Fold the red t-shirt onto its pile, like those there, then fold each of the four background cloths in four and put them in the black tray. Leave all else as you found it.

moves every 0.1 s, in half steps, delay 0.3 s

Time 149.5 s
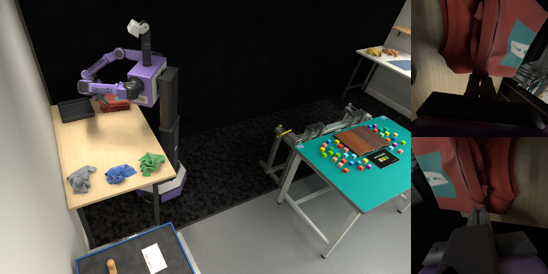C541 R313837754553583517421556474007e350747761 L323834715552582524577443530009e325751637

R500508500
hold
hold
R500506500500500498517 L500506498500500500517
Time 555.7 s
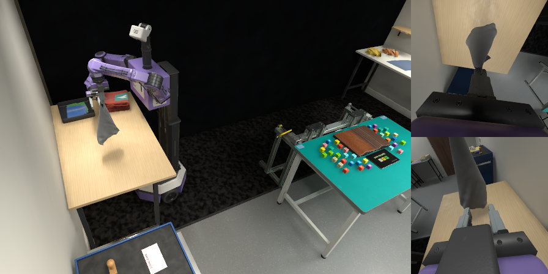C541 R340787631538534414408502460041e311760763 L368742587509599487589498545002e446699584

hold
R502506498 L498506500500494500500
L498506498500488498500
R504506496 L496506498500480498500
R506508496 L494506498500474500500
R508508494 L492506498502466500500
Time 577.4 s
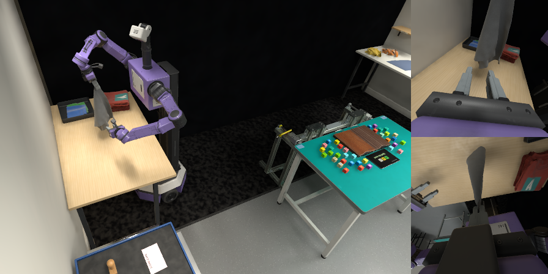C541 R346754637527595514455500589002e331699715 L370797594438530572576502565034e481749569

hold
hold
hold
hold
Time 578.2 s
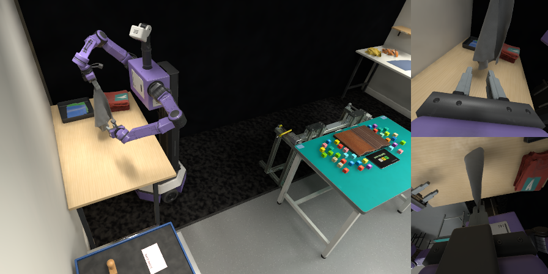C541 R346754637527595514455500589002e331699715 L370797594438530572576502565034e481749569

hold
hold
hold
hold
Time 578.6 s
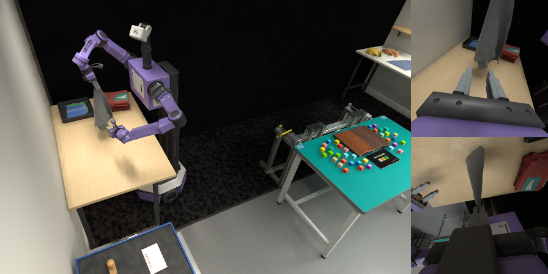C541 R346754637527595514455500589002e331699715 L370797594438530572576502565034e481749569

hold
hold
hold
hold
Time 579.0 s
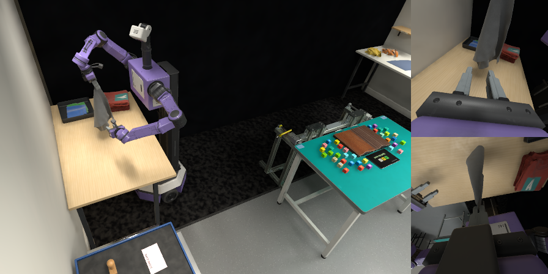C541 R346754637527595514455500589002e331699715 L370797594438530572576502565034e481749569

hold
hold
hold
hold
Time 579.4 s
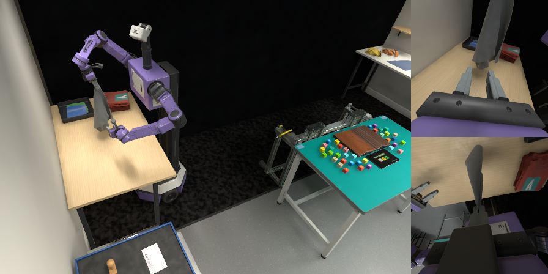C541 R346754637527595514455500589002e331699715 L370797594438530572576502565034e481749569

L497518518500502500494
L494532540500506500500
L489548566502512500500e451478478
L484556583502514500500e439496475
L479558595502516502500e437518475
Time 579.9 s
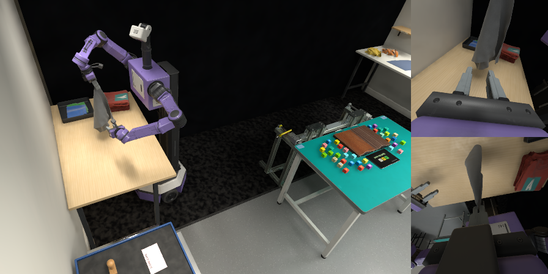C541 R346754637527595514455500589002e331699715 L370798595438530573577502564028e479747568

L479556601502518502500e435532477
Re498502500 L477552603502518502500e435544481
L477546601504518502500e435550487
L478536589504514502500e438542489
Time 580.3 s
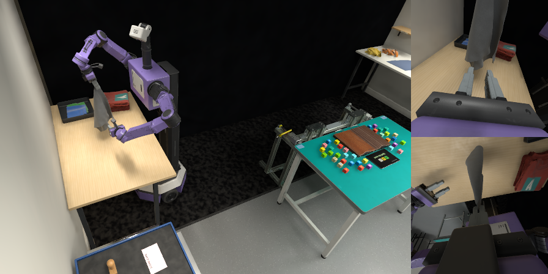C541 R346754637527595514455500589002e331699715 L366807610445529578582502557028e467748564

L480528571502512502500e452534494
L488518543
hold
hold
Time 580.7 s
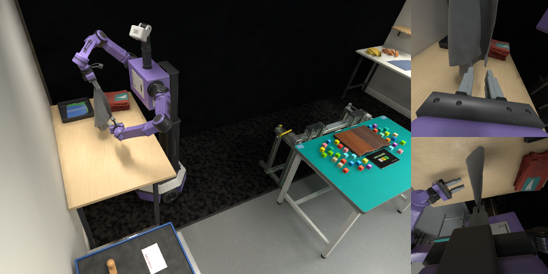C541 R346754637527595514455500589002e331700715 L362814627453526584588502548028e456755562

hold
hold
hold
hold
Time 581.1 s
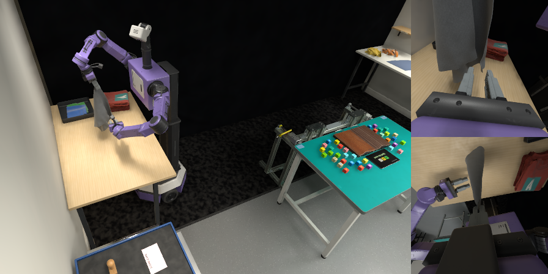C541 R346754637527595514455500589002e331700715 L361815631455526585589502546028e455757562

hold
hold
hold
hold
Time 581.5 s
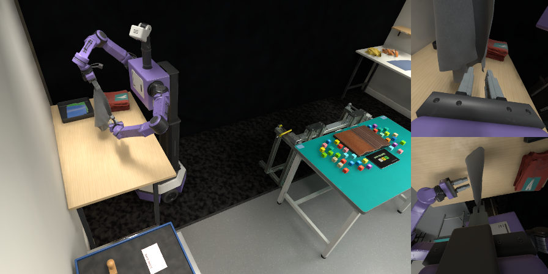C541 R346754637527595514455500589002e331700715 L361815630455526585589502546028e455757562

hold
hold
hold
hold
hold
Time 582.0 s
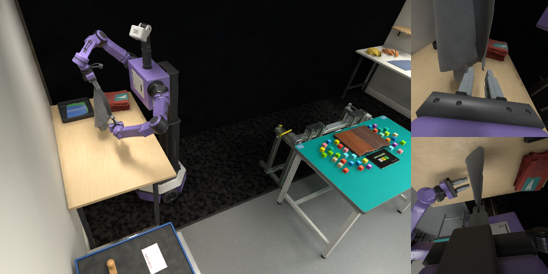C541 R346754637527595514455500589002e331700715 L361815630455526585589502546028e455757562

hold
hold
hold
hold
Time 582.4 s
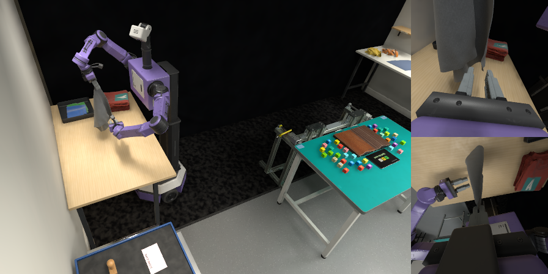C541 R346754637527595514455500589002e331700715 L361815630455526585589502546028e455757562

hold
hold
hold
L500506506
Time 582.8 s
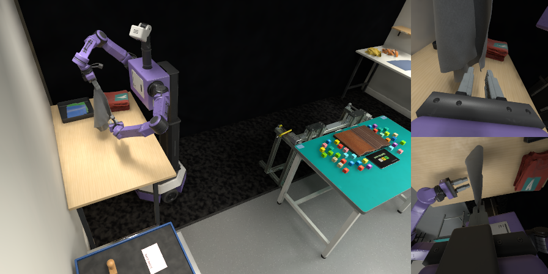C541 R346754637527595514455500589002e331700715 L361815630455526585589502546028e455757562

L497506512
L497508520e496510500
L495508526e492518502
L495508530e490518502
L494508532e488516501
L495508530e490516502
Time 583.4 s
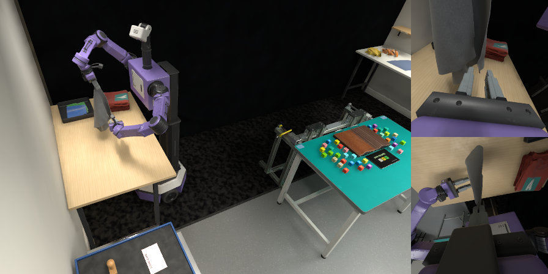C541 R346754637527595514455500589002e331700715 L361815633455526585589502546028e454758562

L495508530e490516502
L493508526e490516502
L495508520e492514502
L497508512
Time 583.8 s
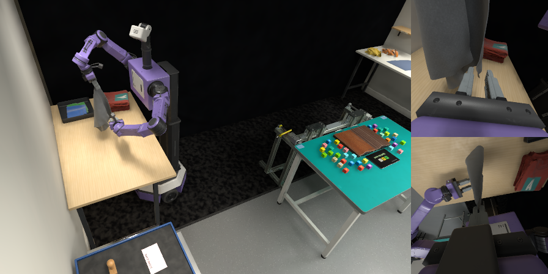C541 R346754637527595514455500589002e331700715 L360815639455526585589502546028e452761562

hold
hold
hold
hold
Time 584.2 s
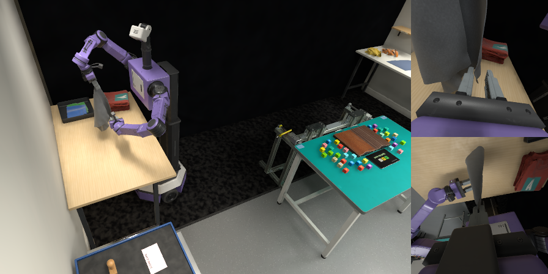C541 R346754637527595514455500589002e331700715 L359816641455526585589503546028e451763562

L500506502500500500472
hold
hold
hold
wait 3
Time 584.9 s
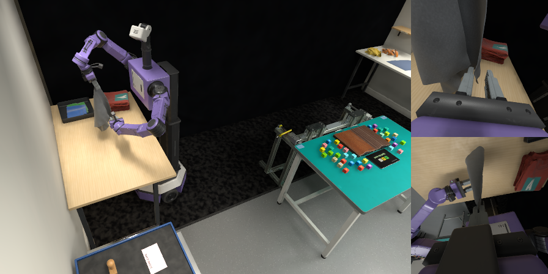C541 R346754637527595514455500589002e331700715 L359816642455526585589503546022e450763562

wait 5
R498506498502506498500 L501502486
R496508494502512496500 L499498470498498498500e522498501
R495510488502518494500 L498492450e536498502
R495510484502524494500 L497490434496498496500e538500504
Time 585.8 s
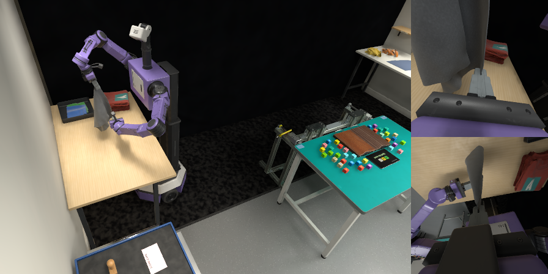C541 R346754637528595514456500590002e331700715 L359816641455526585589502546002e451763562

R493512482504528492500 L496486422494498496500e536494504
R491512482504532492500 L496484414492496496500
R489512479502534490500 L494482414490496496500
R487512481500534490500 L494482416488498493500
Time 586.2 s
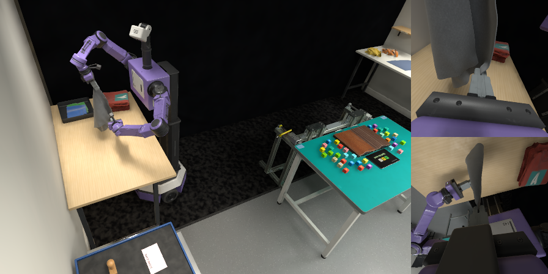C541 R345755635533594512468499595002e330700713 L359813631454529584588502547002e457762563

R487512481500534490500e488510503 L492482423488498491500
R487512483498534490500e486510507 L492482427488498491500
R487514483498534490500 L489484433486500491500
R485514485497532490500 L491486437484500491500
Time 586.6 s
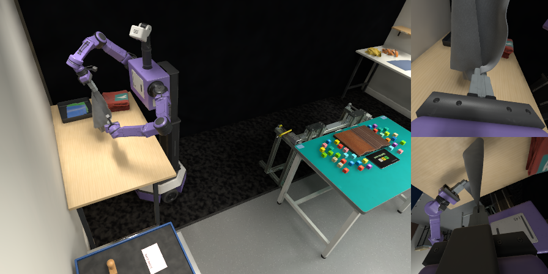C541 R343756631540591506488499599002e329702713 L358808616454536581587502549002e461758563

R485514485497532488500 L491486439485500489500
R485514485497532486500 L493486440485500489500
R485516485497532484500 L493486442483500489500
R485516485495530484500 L493486444481500489500
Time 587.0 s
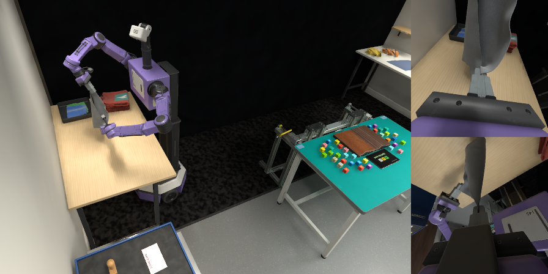C541 R340757628546589496507501600002e327703715 L356804604456546577587501549002e461754562

R485518485495528484500 L493488446481500487500
R483518485495528482500 L493486448481500487500
R483522485495526480500 L493486448479500487500
R483524485495526480500 L491486447479500487500
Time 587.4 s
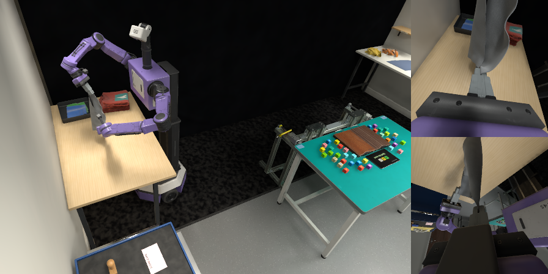C541 R337759625553583485526502597002e324705718 L355801594459557572587501549002e459751562

R481524485495524480500 L490486449479500487500
R479522483495524480500e477528513 L492484450479500487500
R479522483495524480500e477530511 L492482450479500487500e476468499
R479524481495524482500e479528511 L491480447479500489500
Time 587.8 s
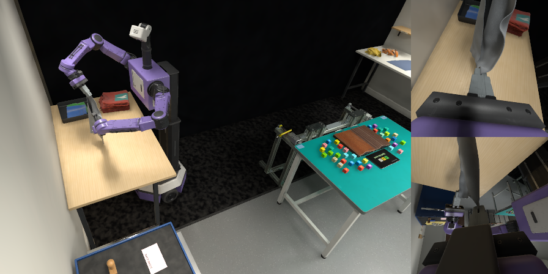C541 R334762622559576473541500591002e321708720 L353797585464568564587500549002e456747562

R479526481493524484500 L489480447479502487500
R479530481491526486500 L488480449477502487500
R477532481489530485500 L490480451477502487500
R475534481487532487500 L490478451475502487500
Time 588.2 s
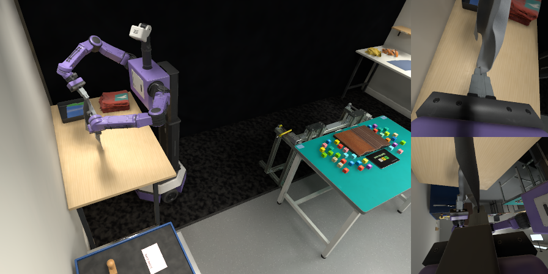C541 R330765619563568462553498585002e317713722 L351792576470578554587500548002e451742562

R473534479487534487500 L492476454475502487500
R473536479485534487500 L492476454475504485500
R473538477483536487500 L490476453475504485500
R473540479483536487500 L488476453475504485500
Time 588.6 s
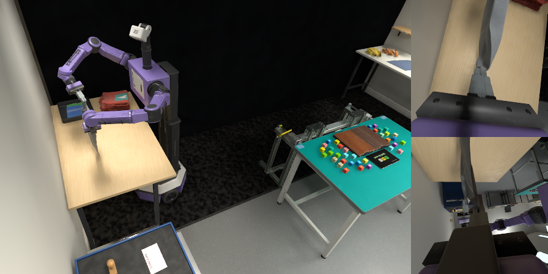C541 R325769615560559446568498574002e314717726 L349787567477587543588500547002e445736563

R475536481485536487500 L488478459477502487500
R477534483485532487500 L492480464479502487500
R483528483487526489500 L495486472483502489500
R487524487490520494500 L495490478486502491500
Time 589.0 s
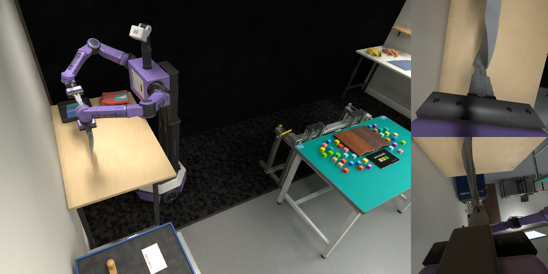C541 R320775611551548429582499558002e311722731 L347781559486594530589500545002e438730565

R492518492494512496500 L497498486
L498502494496500498500
R500508498
hold
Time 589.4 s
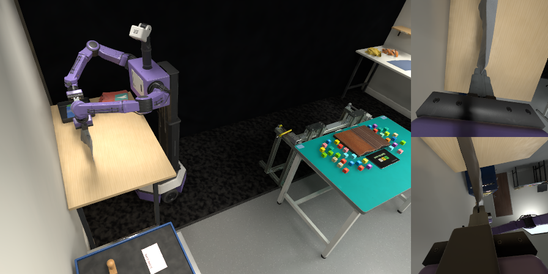C541 R317778608543541420588498547002e309727734 L346778555491597521590498544002e433727567

hold
hold
hold
hold
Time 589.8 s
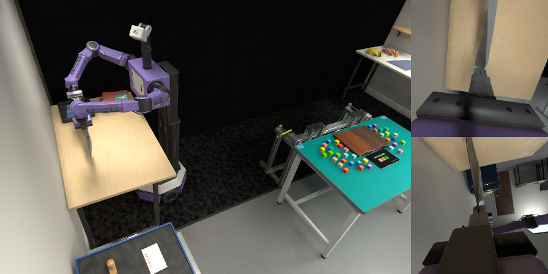C541 R317778608543541419589498546002e309728734 L346778555491597520590499544002e433726567

hold
hold
hold
hold
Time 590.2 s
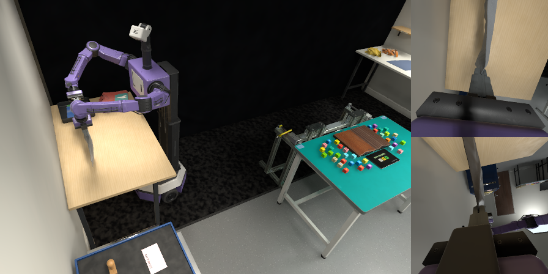C541 R317778608543541419589498546002e309728734 L346778555491597521590499544002e433726567

hold
hold
hold
hold
